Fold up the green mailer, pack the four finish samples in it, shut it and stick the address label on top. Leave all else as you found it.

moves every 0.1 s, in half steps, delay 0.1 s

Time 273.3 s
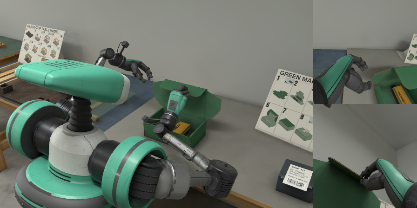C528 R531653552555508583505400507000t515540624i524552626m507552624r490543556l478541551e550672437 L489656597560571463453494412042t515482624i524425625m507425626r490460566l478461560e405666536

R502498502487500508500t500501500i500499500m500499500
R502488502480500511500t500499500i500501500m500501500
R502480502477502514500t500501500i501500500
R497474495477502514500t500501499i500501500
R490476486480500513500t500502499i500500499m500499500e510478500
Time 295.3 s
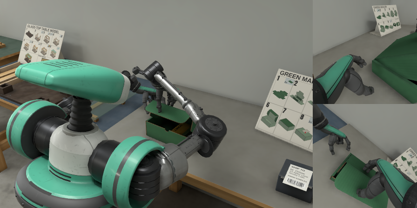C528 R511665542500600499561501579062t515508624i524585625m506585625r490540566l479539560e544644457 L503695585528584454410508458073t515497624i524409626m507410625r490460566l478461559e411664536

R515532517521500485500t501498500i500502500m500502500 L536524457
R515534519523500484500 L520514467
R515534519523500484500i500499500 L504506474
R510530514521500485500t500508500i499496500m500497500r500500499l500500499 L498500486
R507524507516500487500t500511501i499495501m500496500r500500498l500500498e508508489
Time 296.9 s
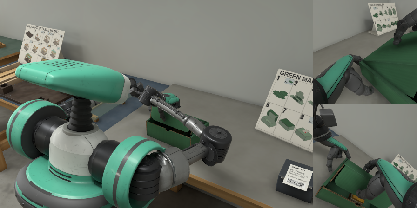C528 R515676547520594526558467574065t514506624i523586625m506586625r490540567l479539560e547651452 L507698577529584454410508457073t515497624i524408625m507410625r490460566l478461559e408667535

R490526486507500495500t502503501
R489520484498500502500i500502500m500502500
R487510484486500510500t502496501i500507500m500507500r499500499
R483502481479500517500t502500500i500502500m500503500
R483500479477500518500t501494500i500507500m500507500
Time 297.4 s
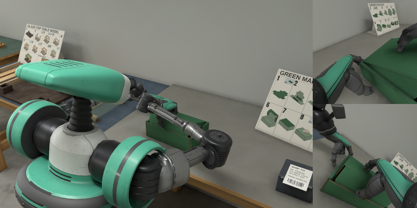C528 R511680543517596522559473576074t516504625i523593625m506593625r490540566l479539560e547653452 L507698577529584454410508457071t515497624i525413626m507410625r490460566l478461559e408667535

R484504477477500518500t499495499e497494506 Li499500500
R487514482477500516500t499489500i500508500m500508501r501500500 Li499497500
R488520486482502513500i500506500 Li499496500
R492524488486500510500
R495524493491500507500i500499500
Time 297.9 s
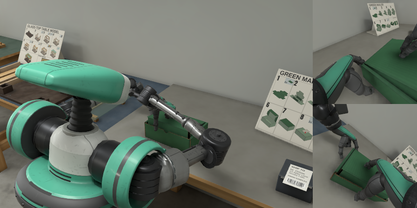C528 R507683538505600506561493579096t515493625i524603625m506605625r490540566l479539560e546654453 L507698577529584454410508458072t515497624i524410626m507410625r490460566l478461559e408667535

R498520498i500497500m500497500
R498514500m500496500
R500508498498500502500i500499500m500494500
Rm500493501
Rm500493501
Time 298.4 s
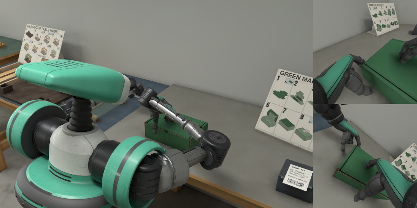C528 R507686538503600504561495579094t515493625i524600625m507604625r490540566l479539560e546655453 L507698577529584454410508458072t515497624i524410626m507410625r490460566l478461559e408667535

Rm500492501
R500502500m500492501
R500486500m500492501 L491492507
R500468498t500501500i500497500 L481482515500498500500
R516450490t500503500m500499500 L465468527500496500500
R538442480502498500500t500513502i500493501m500496500r500500498l500500498 L455456529500496500500
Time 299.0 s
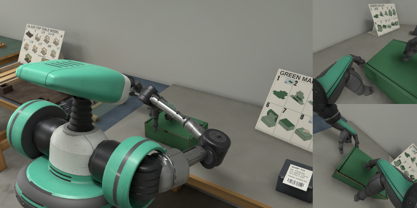C528 R508680537503600503561496579087t515495625i523597625m506596626r490540566l479539560e547653452 L504695580529584454410508456072t515497624i524410626m507410625r490460566l478461559e406666536

R571452461502498498500t500502500i500496500r499500500l499500500e546480445 L444438521
R598468446502496498500t500504499i500493500m500494500l500500501e559486417 L440426506t500499500m500501500
R615482434502496498500t500505499i500490500m500490500r500500501l500500501e562494395 L438424494504502501500t501497500i500499500
R620488429502496498500t500508499i500489500m500494500 L443428486508506503500t501490501i500503500m500505500r500500498l501500499
R623488430502496498500t500510500i500489500m500491500 L465442482517520507500t500496500i500502500m500504500r500499500l501500500
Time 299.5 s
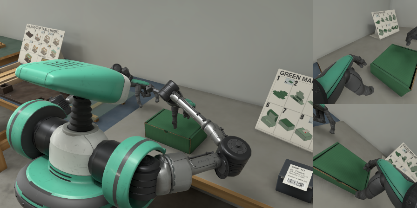C528 R533673523504600506559493581065t515505625i523585626m506586626r490540566l478539560e560650430 L489678582529586457410509457068t515494625i524410626m507411625r490460566l478461559e394661538

R623486432502496498500t500510500i500489500m500489500 L489456480529532509500t500495500i500504500m500506500r500500501
R621490431503496496500t500511500i500490500m500488500 L510472479540542513500i500508500m500505500r500500501
R618492427505498495500t500510500i500494500m500488500e510484378 L518482479546548516500t500496500i500509500m500507500
R615492422509498493500t500510500i500494500m500494500e500478368 L522486477546548516500t500491500i500510500m500510500
R613492418512500492500t500502499i500496499m500498499 L520486479542544513500t500490500i500511500m500507500
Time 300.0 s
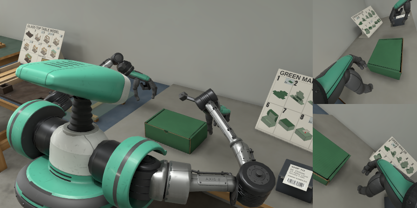C528 R564670504507599511556487582036t515520625i523572626m506571626r490540566l478539560e565648398 L489671577507598483400507494050t515487625i524421626m506421625r490460566l479461559e399654539

R610498413514500490500t501514497i499489498m500492497r500500498l501500498 L515490484533534510500t500491500i500506500m500505500
R606500412516500490500t500503500i500499500m500499500r499500500l501500500 L510494489521524508500t500497500i500505500m500504500
R606502410516500489500t500510498i500496499m500496499r500500499l500500499 L505496497510512504500t500499499i500503499m500502499
R607500408518500489500t499496501i501505501m500503501r500500501l500500501 Lt500490498i500507499m500506499r500500498l500500499
R603502408518500489500m500502501e446462410 Lt500498500i500500499m500501500r500500501l500500501
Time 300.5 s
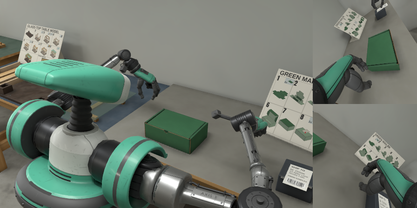C528 R592670482517596524554471579021t515530623i523565625m506567624r490540565l479539559e555638368 L491669576500600499401500514032t515477624i524431625m506429625r490460566l479461559e403652540

R595502408520500487500 Li500498500r500500501
R577506403525500484500i500501500 Lr500500501
R556512396530502479500 Lt500502500
R530514396535502475500
R506518402537500476500
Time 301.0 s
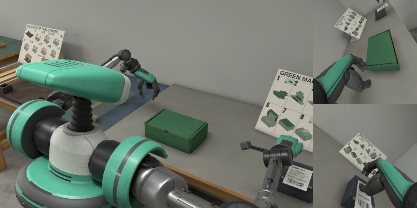C528 R610672457532583545547445569029t515524624i524569625m506569625r490540566l479539559e538630349 L491669576501600499401501514033t515477624i524429625m506429625r490460566l479461560e403652540

R491524407536500478500
R483534406540500476500e420572446
R480542412541500474500
R487552435530500479500
R495556467518500487500
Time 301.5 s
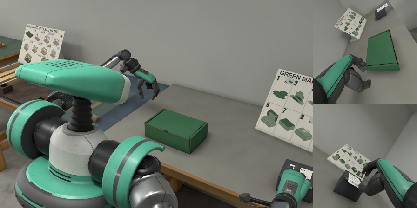C528 R607680435548556568532417546029t515524624i524569625m506569625r490540566l479539559e520644338 L491669576501600499401501514033t515477624i524429625m506429625r490460566l479461560e403652540

R505548495
R507536505
R505518507
hold
hold
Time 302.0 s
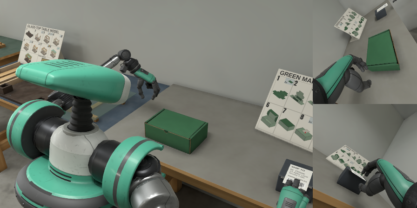C528 R608688434549553570530415543029t515524624i524569625m506569625r490540566l479539559e523648339 L491669576501600499401501514033t515477624i524429625m506429625r490460566l479461560e403652540

hold
R505500507
R511500516
R520500528
R525500535
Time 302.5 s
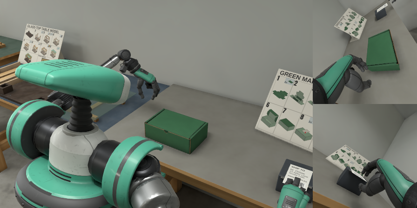C528 R610688437549553570530415543029t515524624i524569625m506569625r490540566l479539559e526649341 L491669576501600499401501514033t515477624i524429625m506429625r490460566l479461560e403652540

R528502537500498498500
R528502537
R521502530
R515500521
R507498509
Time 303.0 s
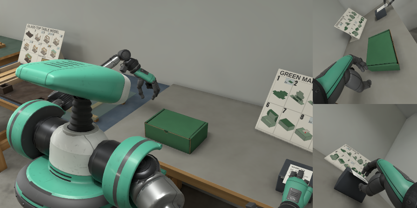C528 R616688446548552570529415543029t515524624i524569625m506569625r490540566l479539559e535650346 L491669576501600499401501514033t515477624i524429625m506429625r490460566l479461560e403652540

R502498502
hold
R500500500t500502500i500498500m500497500
Rt500505500i500496500m500495500
Ri500496500m500495500
Rt500504500i500495500m500495500
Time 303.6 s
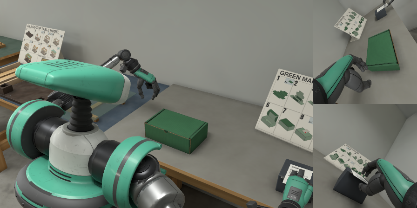C528 R617688446549552570529415543024t515527624i524566625m506566625r490540566l479539559e535651347 L491669576501600499401501514033t515477624i524429625m506429625r490460566l479461560e403652540

Rt500503500i500495500m500495500
Rt500503500i500495500m500495500
Rt500503500i500495500m500494500
Rt500504500i500495500m500494500
Rt500504500i500495500m500494500
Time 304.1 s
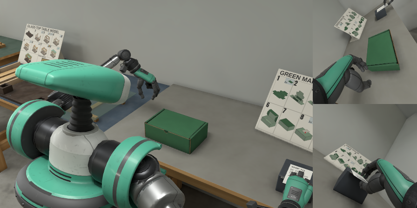C528 R617688446549552570529415543011t515532624i524559625m506558626r490540566l479539559e535651347 L491669576501600499401501514033t515477624i524429625m506429625r490460566l479461560e403652540

Rt500504500i500495500m500494500
Rt500504500i500495500
Rt500504500i500495500m500499499
Rt500503499i499499499m499497498
Rt501509497i499497498m499494497r500500498l500500498
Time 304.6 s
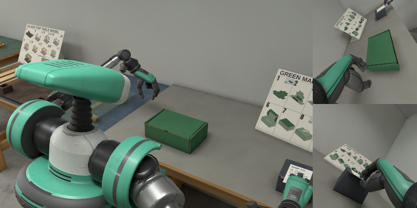C528 R617688446549552570529415543001t515536625i524553626m507553626r490540566l479539559e535651347 L491669576501600499401501514033t515477624i524429625m506429625r490460566l479461560e403652540

Rt502515494i498494496m499491495r500500497l501500497
Rt502515494i498493497
Rm499490495r500500497l501501497
Rr500500497
Rl500500498
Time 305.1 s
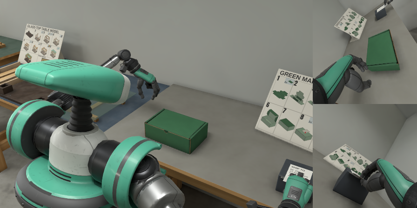C528 R617688446549552570529415543000t515540623i523552625m506552625r490540562l479540556e535651347 L491669576501600499401501514033t515477624i524429625m506429625r490460566l479461560e403652540

Rr500500497l500500498
Rl500500498
Rr500501497l500501498
hold
hold
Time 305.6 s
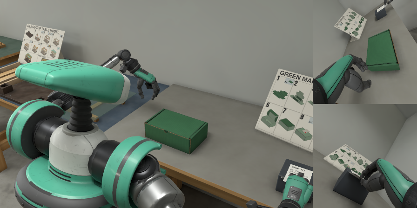C528 R617688446549552570529414543000t515540623i523552625m505552625r490541558l479540552e535651347 L491669576501600499401501514033t515477624i524429625m506429625r490460566l479461560e403652540

R498498498t501512495m500490495r500501498l500501499
R497492495
R495486491
R492476487t501512496r499501499l500501499
R490468484
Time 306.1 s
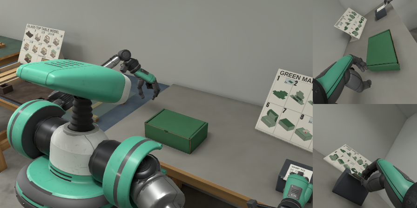C528 R616685445549552570529415543000t515540623i523551624m506550625r490542556l478542551e533650345 L491670576500600499401501514033t515477624i524429625m506429625r490460566l479461560e403652540

R492464488
R494460489
R492454488e476490484
R490448486e474488484
R490444486e478482486
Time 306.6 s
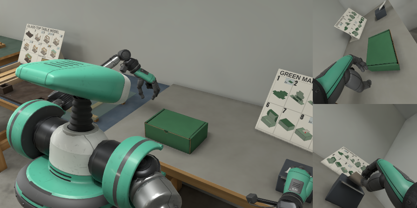C528 R614674442549552570529415543000t515540623i523551624m506550625r490542556l478542551e527647341 L491669576501600499401501514033t515477624i524429625m506429625r490460566l479461560e403652540

R490442486e478476486
R492438487
R490438486
R490440486
R492452488m499493497r500501500
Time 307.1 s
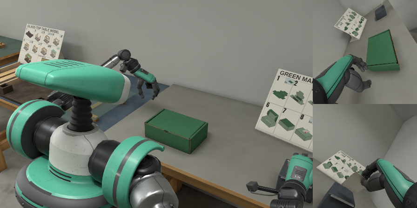C528 R611659438549552570529415543000t515540623i523551624m506550625r490542556l478542551e522640338 L491669576501600499401501514033t515477624i524429625m506429625r490460566l479461560e403652540

R495468493
R498484498
hold
hold
R494496523495500503500
